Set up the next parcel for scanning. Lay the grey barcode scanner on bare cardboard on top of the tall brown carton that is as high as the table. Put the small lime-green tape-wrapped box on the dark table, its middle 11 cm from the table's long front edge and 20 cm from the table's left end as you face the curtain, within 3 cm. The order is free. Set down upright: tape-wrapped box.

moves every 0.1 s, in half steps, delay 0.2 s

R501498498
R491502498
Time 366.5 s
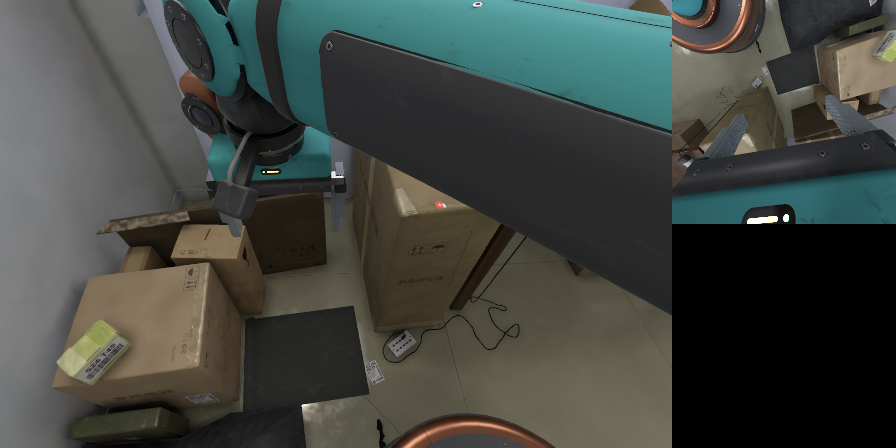C551 R490578312500600500400500493110

R477506499500502500500
R454516498500504500500
R436524495500508500500
R416534494500510500500
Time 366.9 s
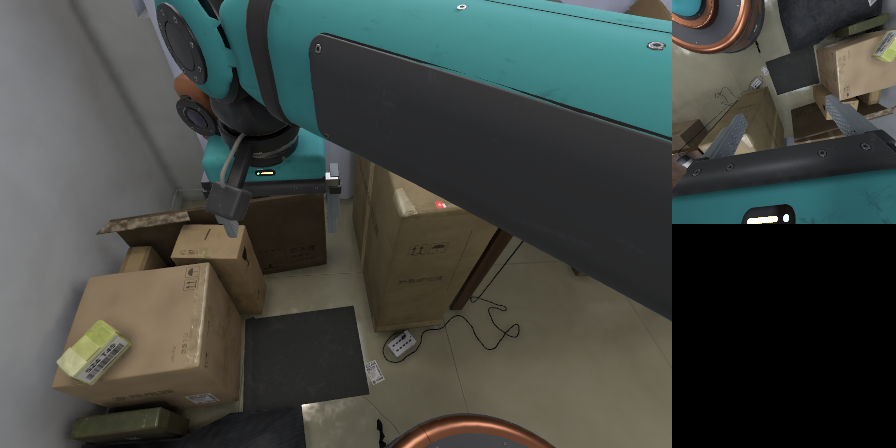C551 R485580312500600500400500494110

R399542492502512501500
R386550495502512501500
R380554495500512503500
R379554496499514502500
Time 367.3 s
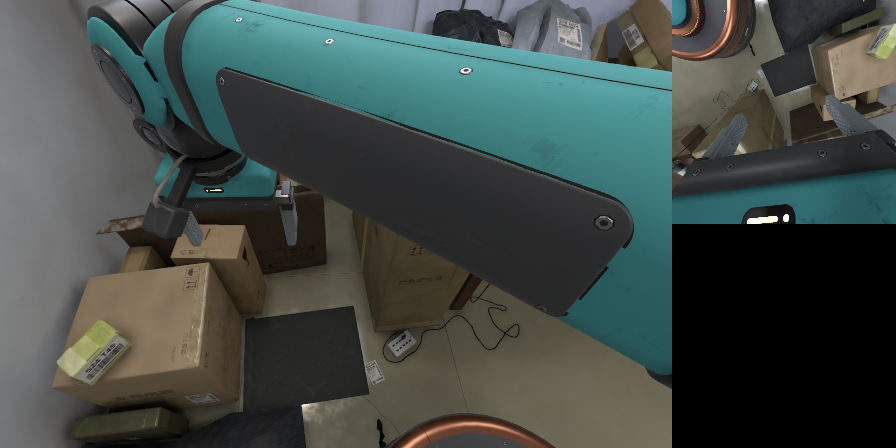C551 R471586312501600500400501500110

R379552496499514502500
R380552495500514500500
R382552496502514501500
R385554496502514501500
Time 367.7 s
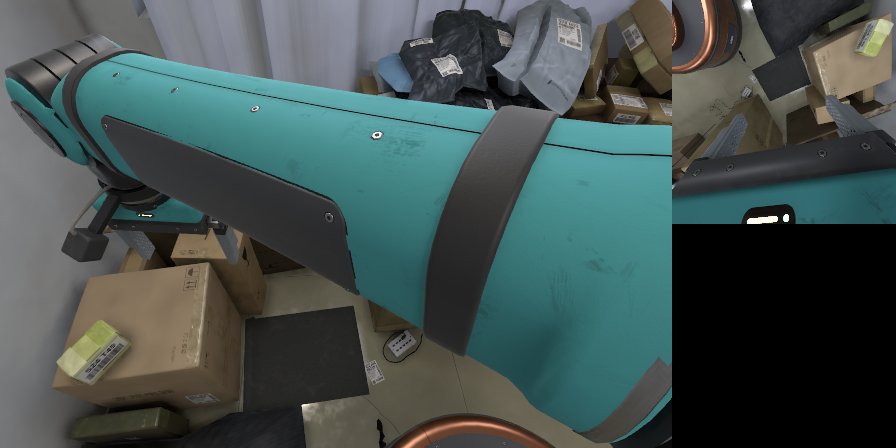C551 R450595311501600500400501508110

R387556500500512503500
R385562502499512502500
R384564500499512502500
R381568501499514502500
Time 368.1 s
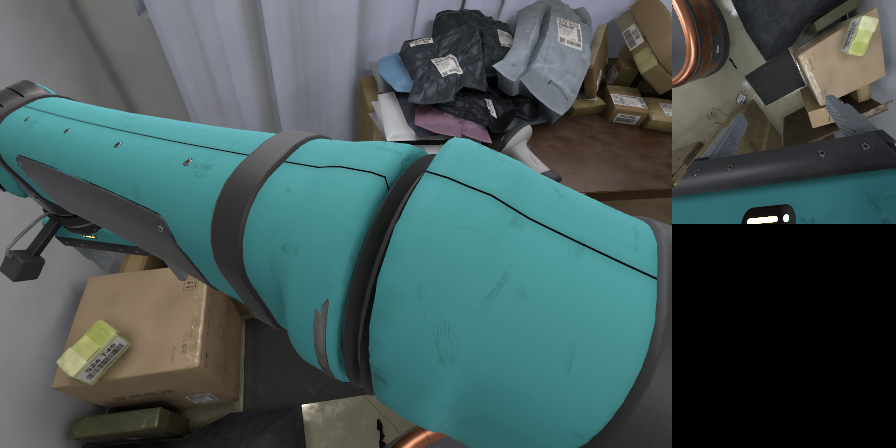C551 R431605312501600500401501516110

R384570503502514501500
R387572503502514501500
R390574503502514501500
R394576501500514503500
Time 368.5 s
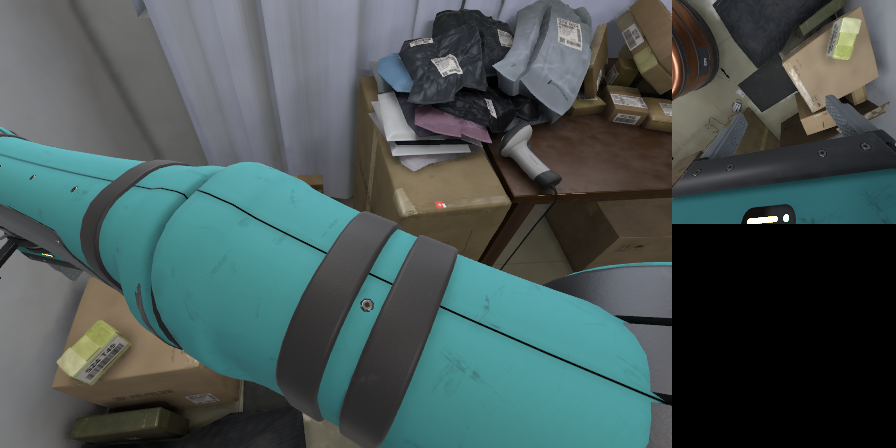C551 R411617312501600500403501524110

R397578501500514503500
R401582502500514503500
R402588500500512500500
R406594499500512500500
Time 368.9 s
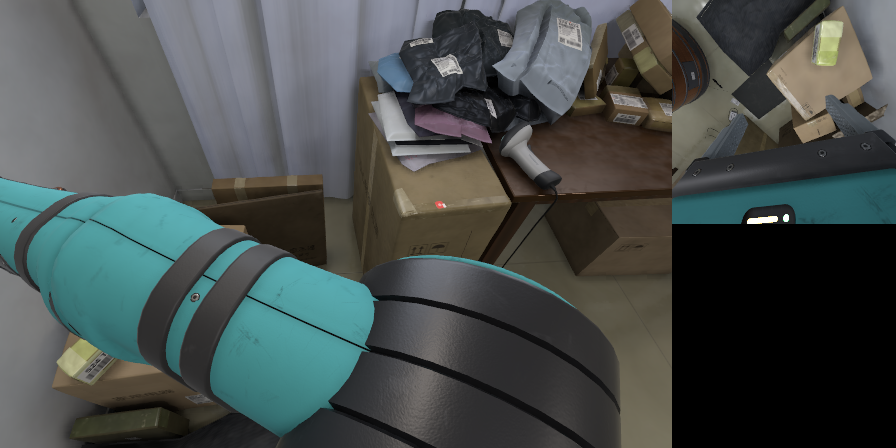C551 R393631313500600500405500532110

R409598498500512500500
R413600497500514503500
R417602495500514503500
R423608495500514503500
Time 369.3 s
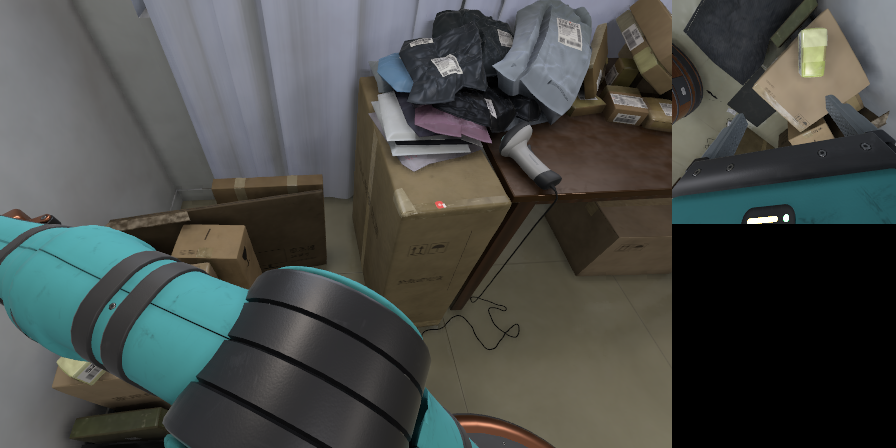C551 R377647313501600500408501538110

R428612498502514501500
R438610499500512500500
R448600500500510500500
R463582497500508500500
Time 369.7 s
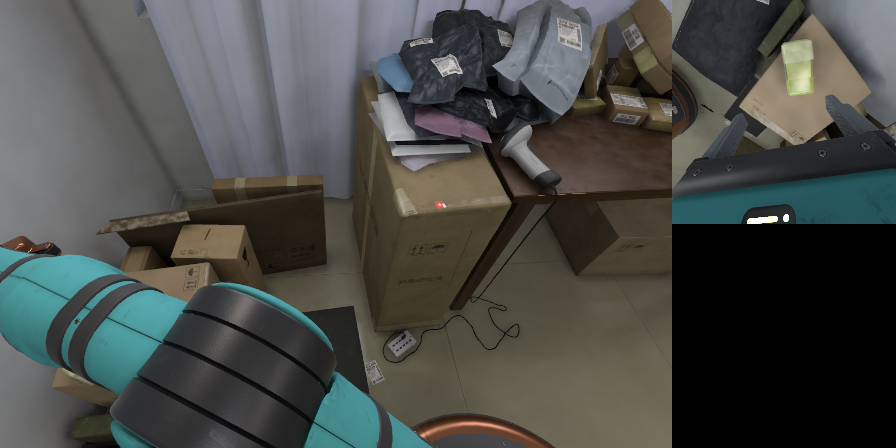C551 R363668313500600500411501546110

R474562499502508501500
R487540500
R494520500
hold
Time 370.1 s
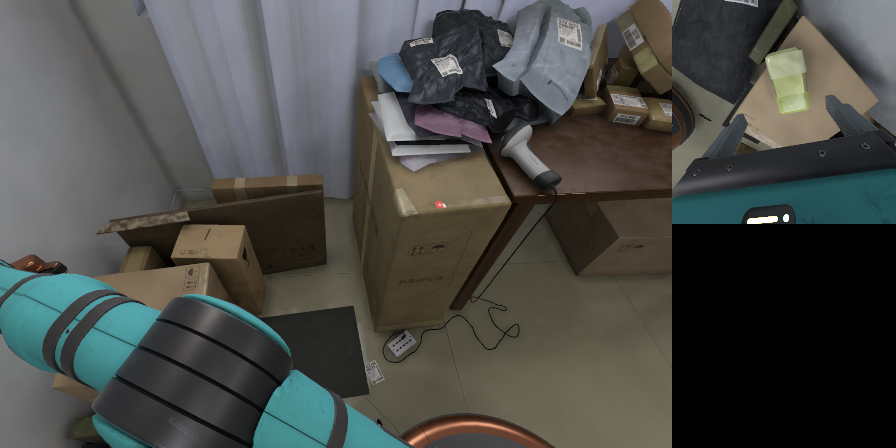C551 R359679313500600500413500550110

hold
R501496498
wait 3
R501494498
R503492497
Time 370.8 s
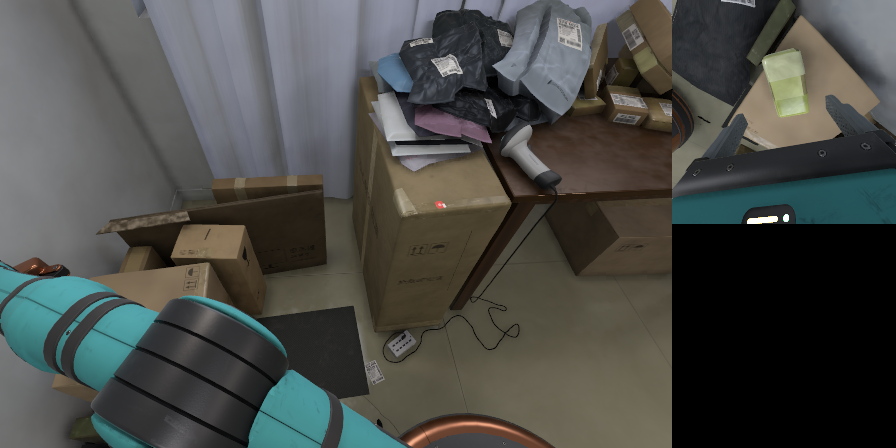C551 R358680313500600500413500550110

hold
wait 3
R500506500
R497516500499500502496
R496532502
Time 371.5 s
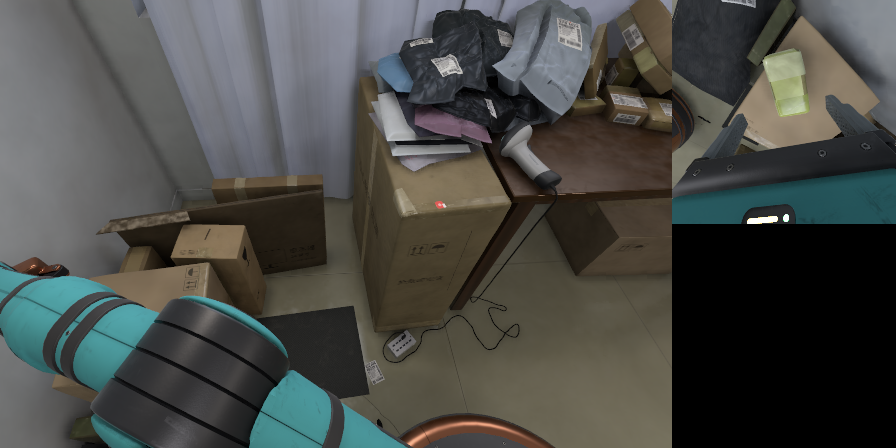C551 R359679313500600500413500550110

R497544503500500500497
R496558505500502500500
R493568505500502500496
R492576506
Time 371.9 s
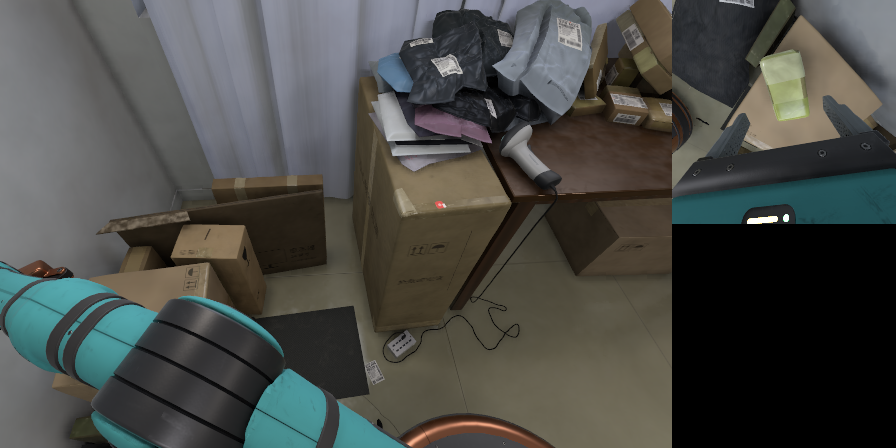C551 R358687313500600500413500550103

R493582505500500500497
R495580503
R496576502500502500497
R497566500
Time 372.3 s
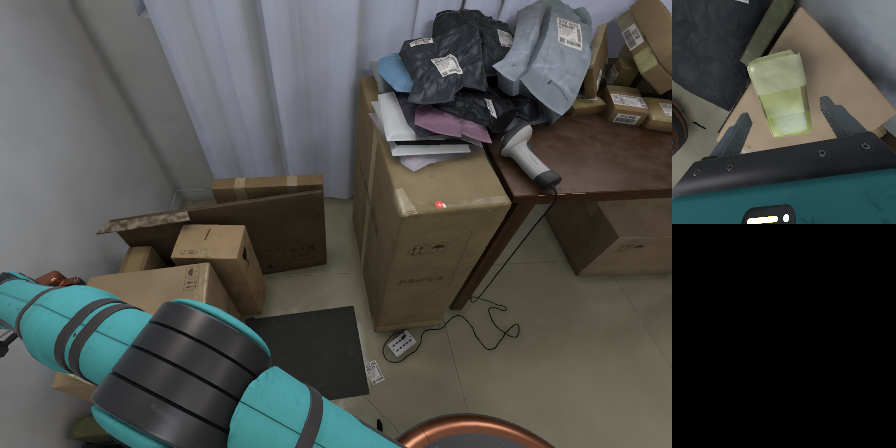C551 R356700314500600499414500551096

R498556499
R503544497
R503530497
R503516497
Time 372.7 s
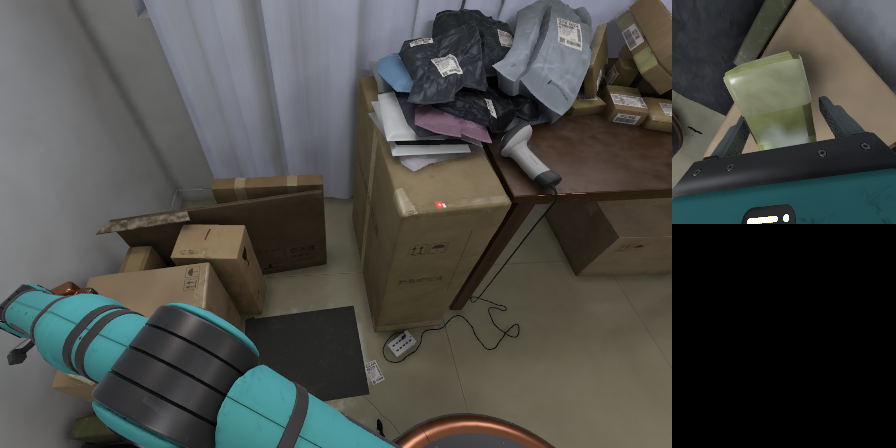C551 R356710314500600499414501552093

R501506498500500500503
R501500498
R501498498500500500460
R501496498502500501460
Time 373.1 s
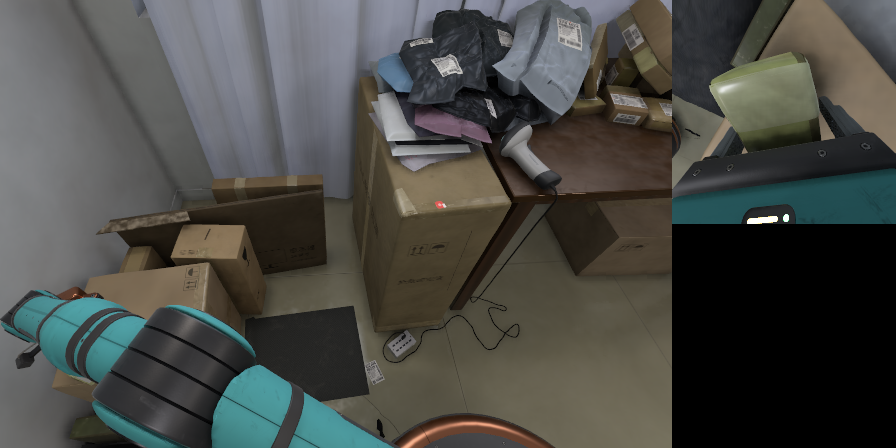C551 R356714314500600499414501552096

R501496498502500501460
R501496498500500500460
R501496498500500500490
R501496498500500500490
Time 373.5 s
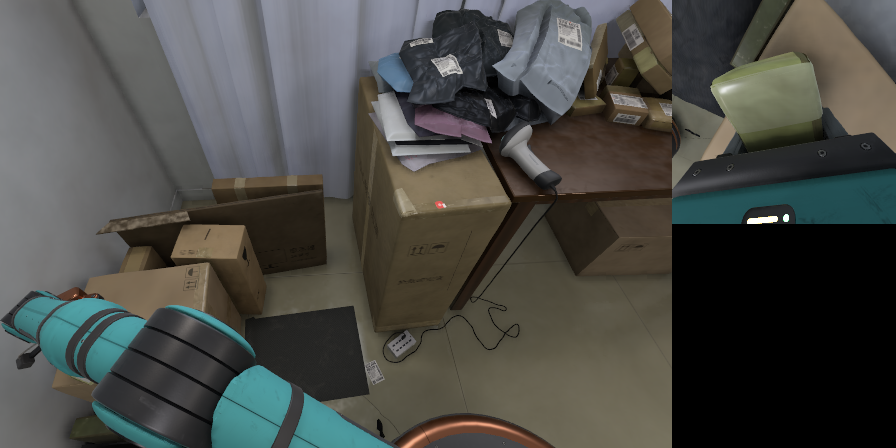C551 R356714314500600500414500552070

R501496498500500500490
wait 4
R502480501
R502460501
R504430501
R506408500
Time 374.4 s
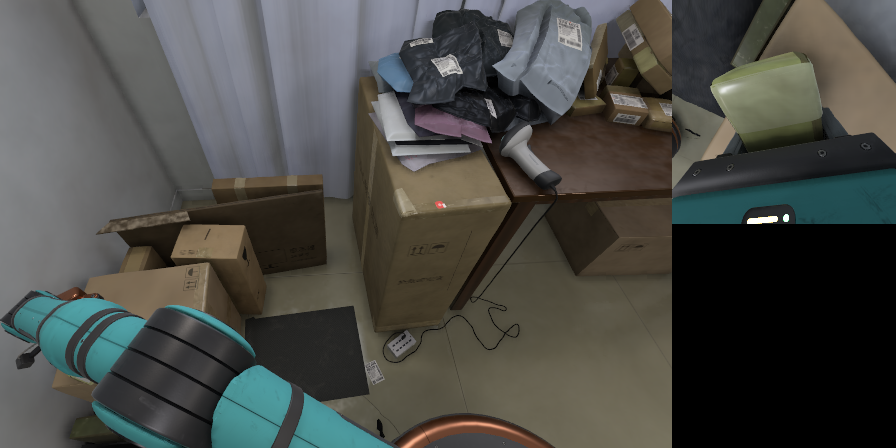C551 R356712314500600499414501552070

R508388499
R513374500
R520362504500498500500
R528356508
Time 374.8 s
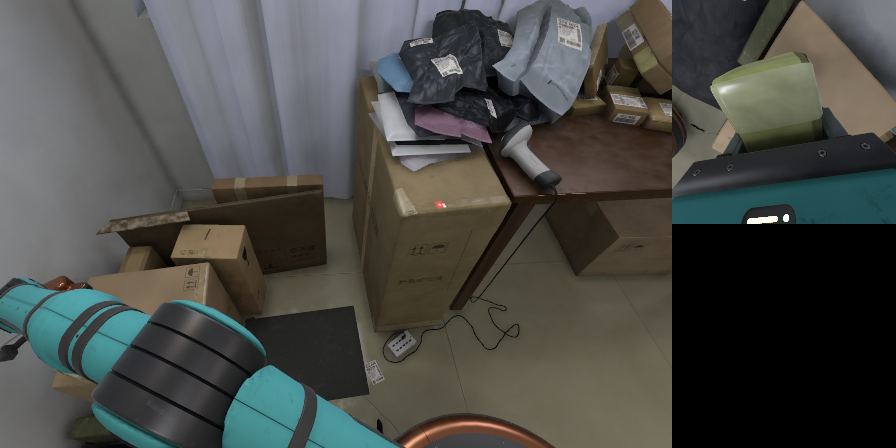C551 R357696314500600499414500552070

R534354513500496500500
R539356515500494500500
R547360519500492500500
R554362520500492500500
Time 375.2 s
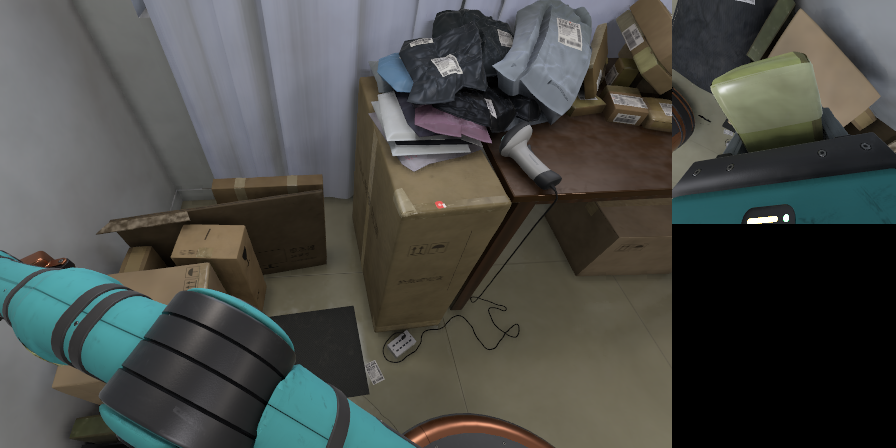C551 R363669317500600499413500549070

R566366522500494500500
R574372524500494500500
R587380527500492500500
R597390531500492500500
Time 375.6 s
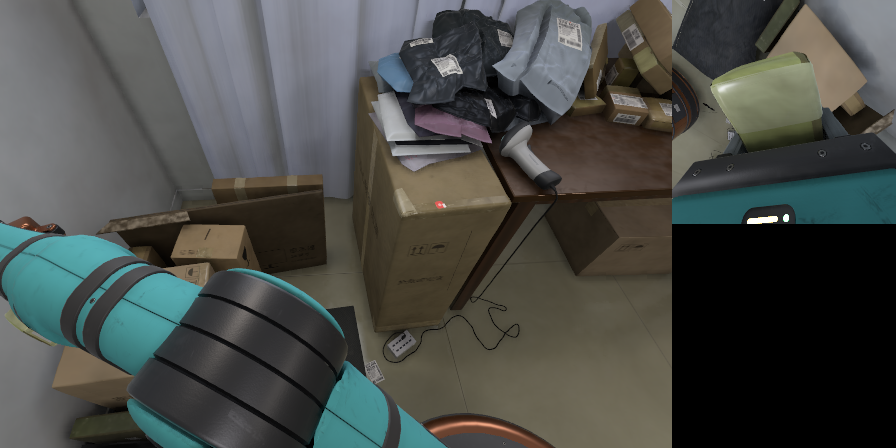C551 R372650320499600499411500546070

R606400530501492498500
R611406530501494498500
R616416531501492498500
R620426535500492500500
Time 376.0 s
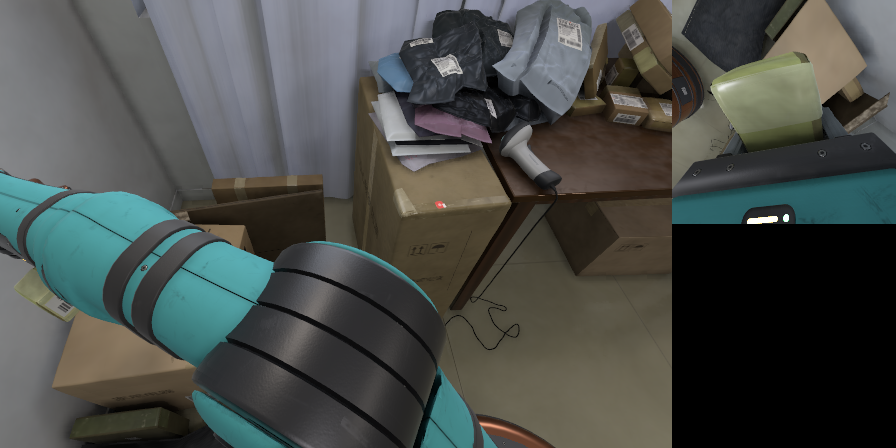C551 R389633325500600500409500542070

R628436536500492500500
R632444534500494500500
R633450532501494498500
R633456532501492498500
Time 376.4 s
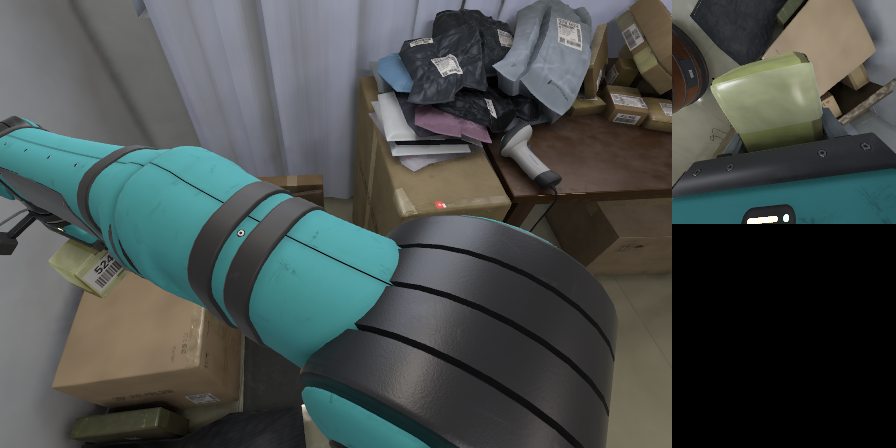C551 R409623331499600499407499538070

R633460532501492498500
R633460532500492500500
R620464532500494500500
R603468530500494500500
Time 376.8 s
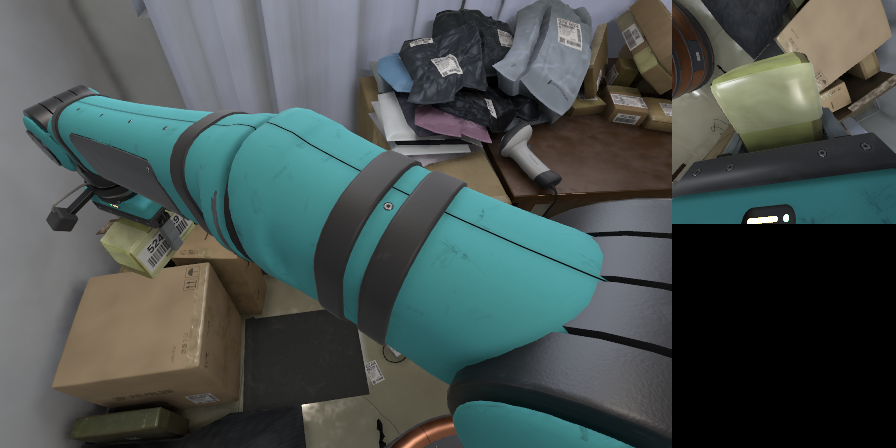C551 R431616337499600500406499534070

R580476524
R561482515500496497500
R538488508
R519492503
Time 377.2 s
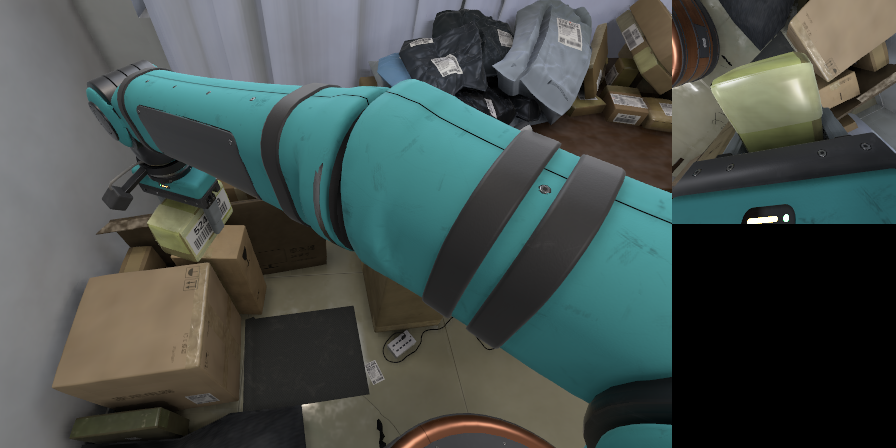C551 R446612341499600499405499531070

hold
hold
R517494502
R535492509502498501500
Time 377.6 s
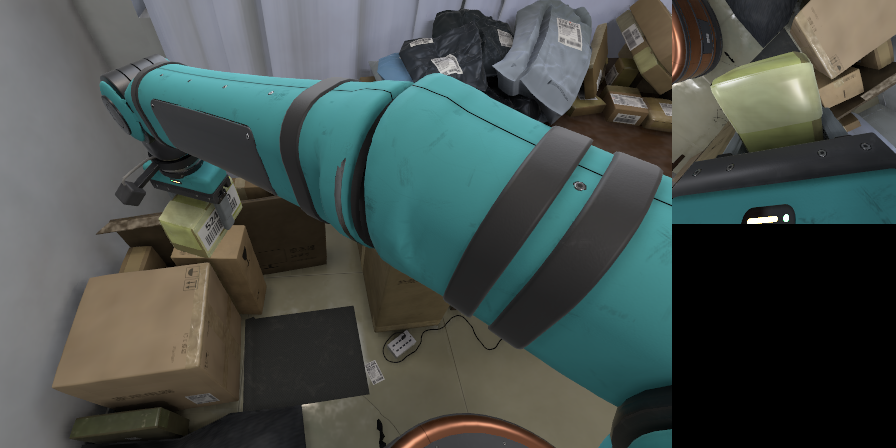C551 R449611342500600499405500531070

R561490518
R581488525502496501500
R607484531500494500500
R627480533500494500500
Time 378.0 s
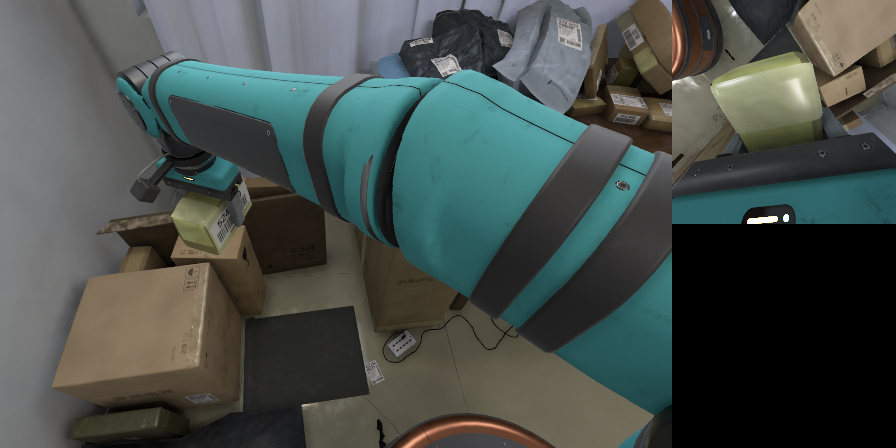C551 R458610345499600500404499529070

R638480536500492500500
R641480539501492498500
R638484542501492498500
R637486543501492498500
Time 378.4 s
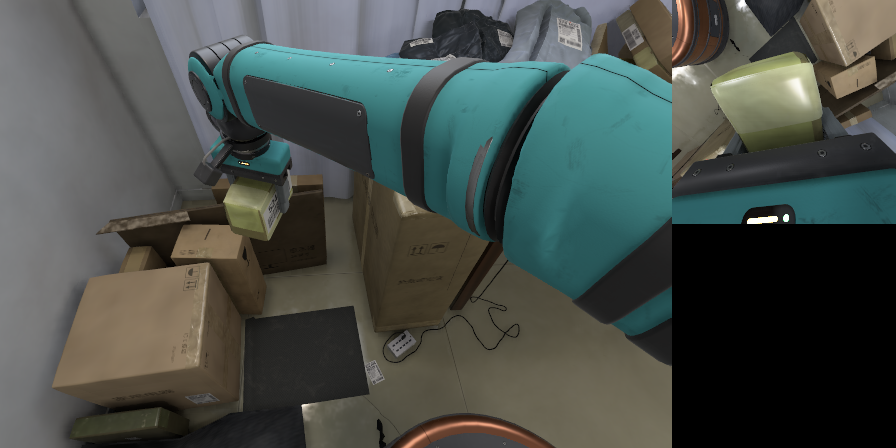C551 R478608350499600500403499525070

R637482543501494498500
R637478543501492498500
R639480543500492497500
R641482545501492498500
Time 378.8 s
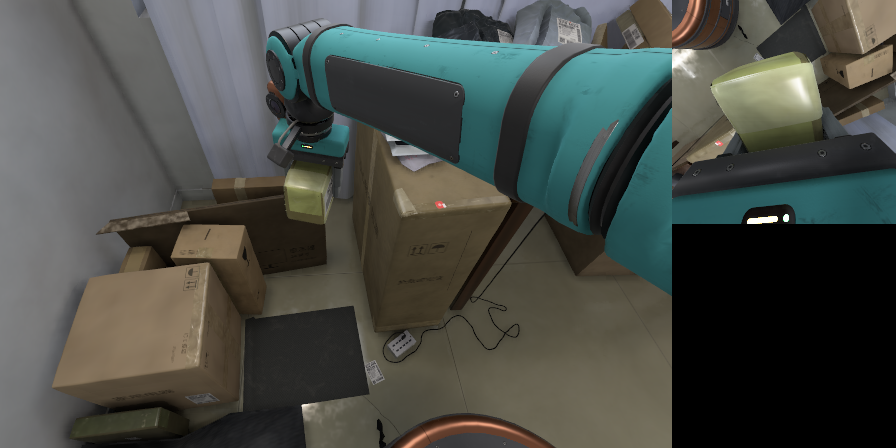C551 R500606358499600500402499521070

R641486545501494498500
R638488545501494498500
R639486543501492498500
R639486543500492497500
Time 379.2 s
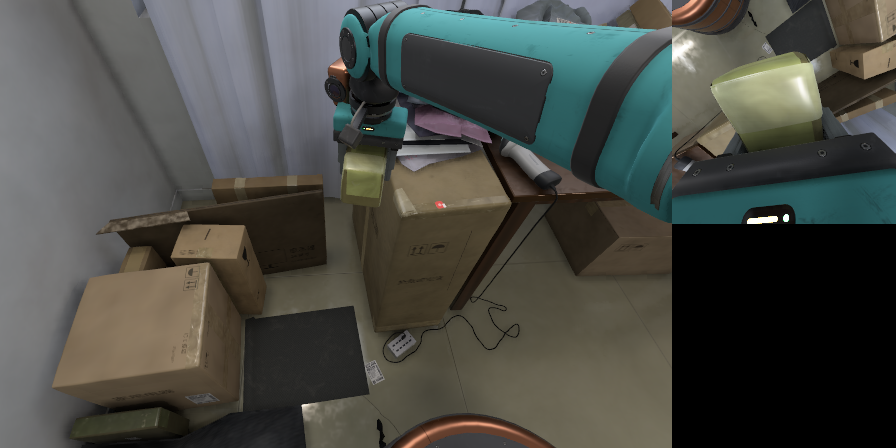C551 R526604366499600500401499517070

R642484543501492498500
R639484543501492498500
R641486545501492498500
R643488546500492497500
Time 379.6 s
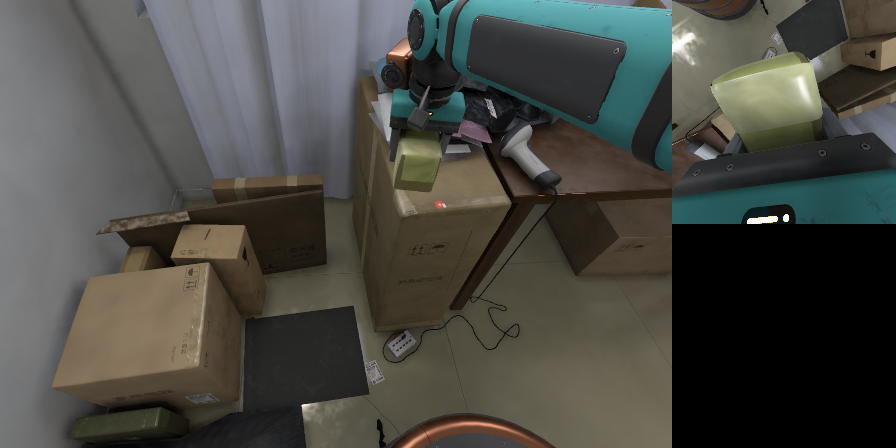C551 R547602372499600500401499513070

R644490547500492497500
R643490546
R641492545501494498500
R638492545501492498500
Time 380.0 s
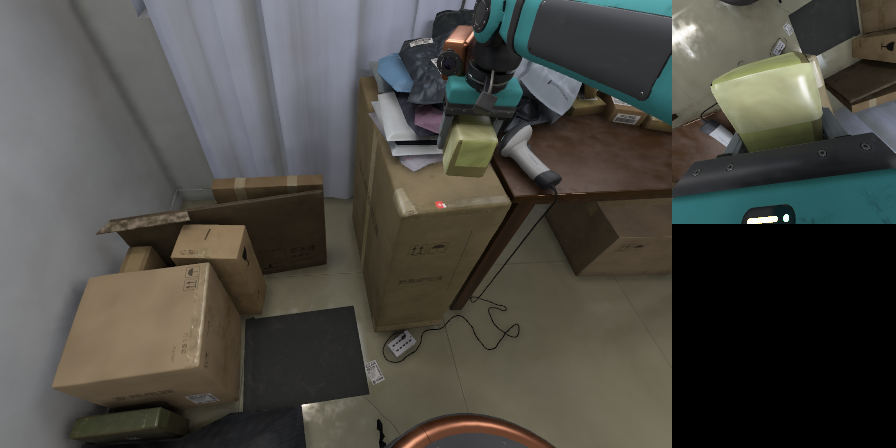C551 R570600380499600500400499508070

R637492546501492498500
R634494549501492498500
R634494549500492497500
R634494546500492497500
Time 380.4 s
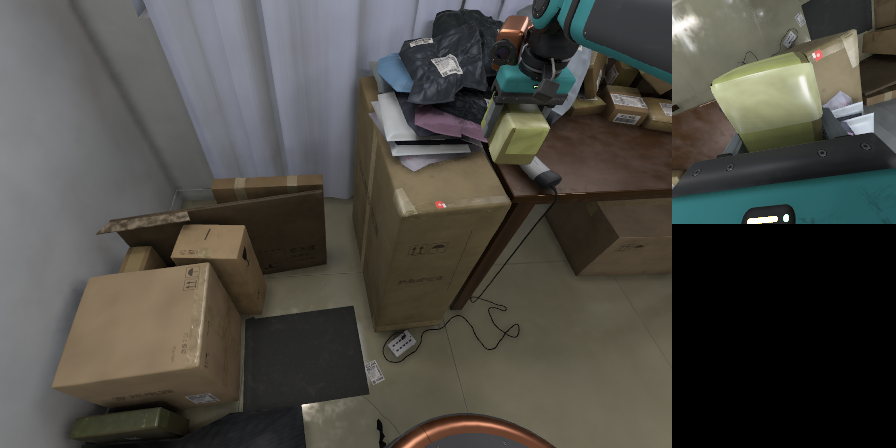C551 R593600388499600500400499504070

R636494548500492497500
R637496549501492498500
R636504553500492500500
R634512552500494500500
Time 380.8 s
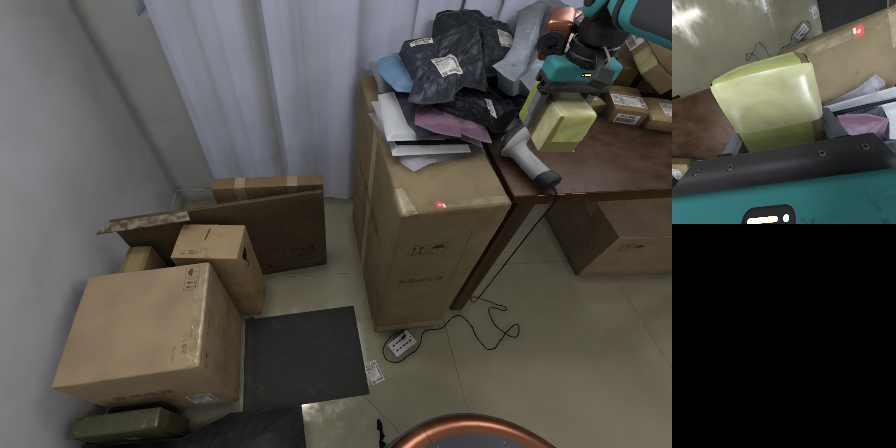C551 R616599396500600500400500499070

R632524552501494498500
R630534551500494497500
R623554550500494497500
R613570549
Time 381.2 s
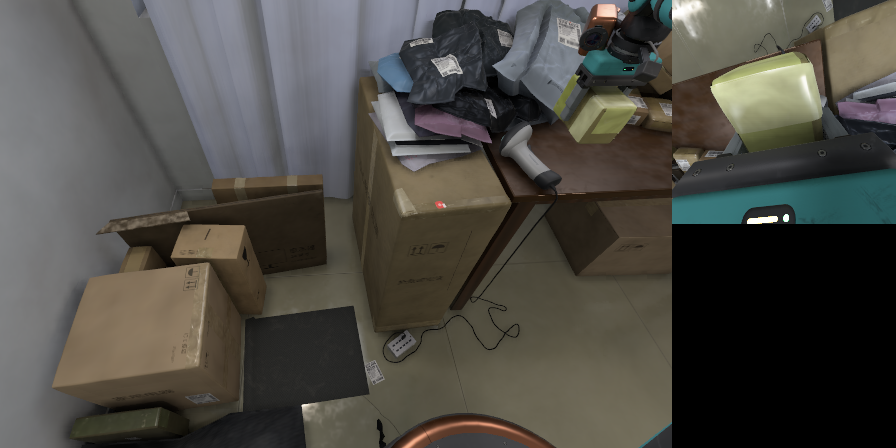C551 R638603404499600500400499496070

R587582543
R561582536
R533570526
R516556519
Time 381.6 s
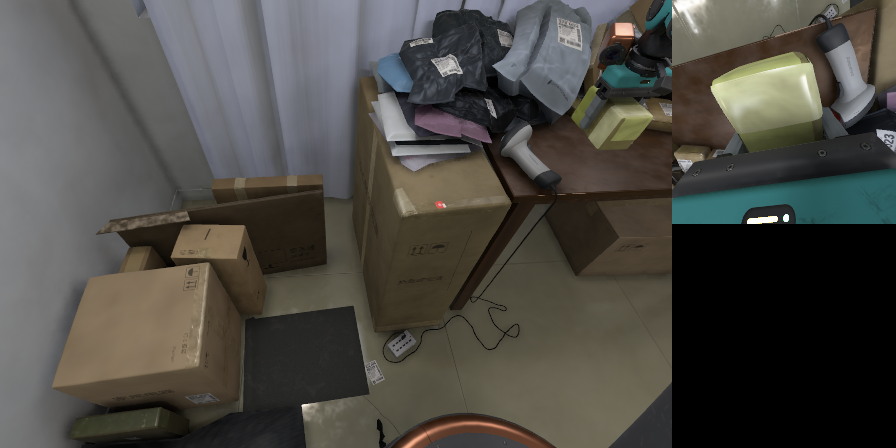C551 R655617413500600499400500494070

R505532510
hold
hold
hold
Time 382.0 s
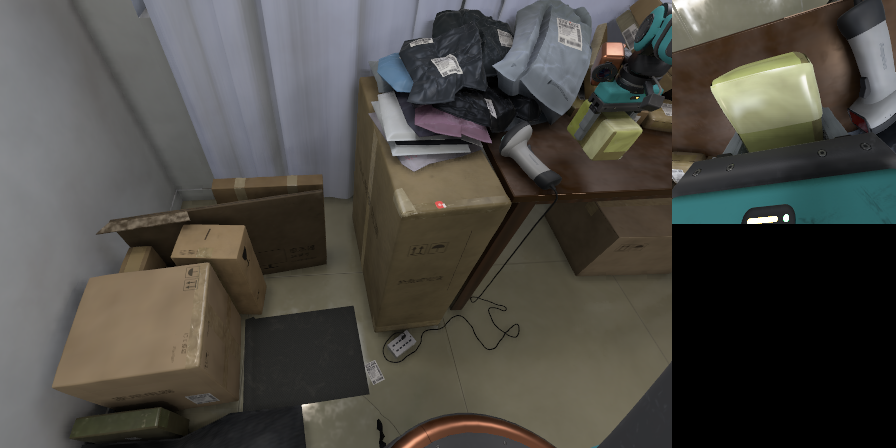C551 R657623415500600500400500494070

hold
hold
R497496497
R494496498
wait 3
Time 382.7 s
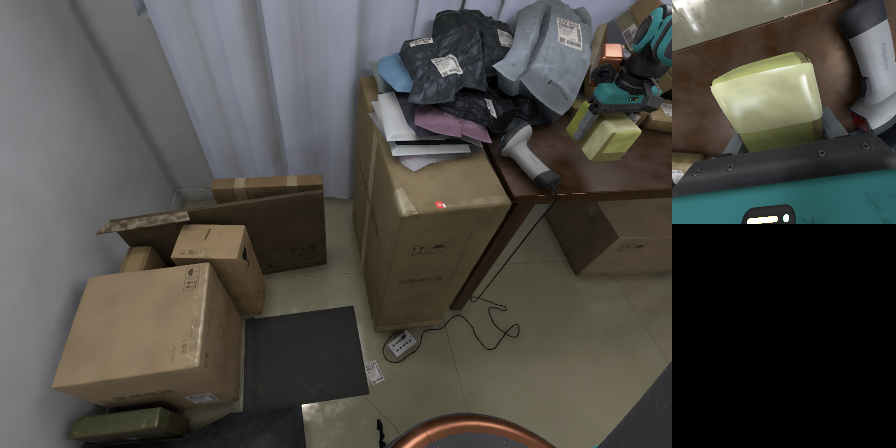C551 R656623414500600500400500494070

hold
R498500499
R497504500
R496508502500498500500
R496510502
R496510502
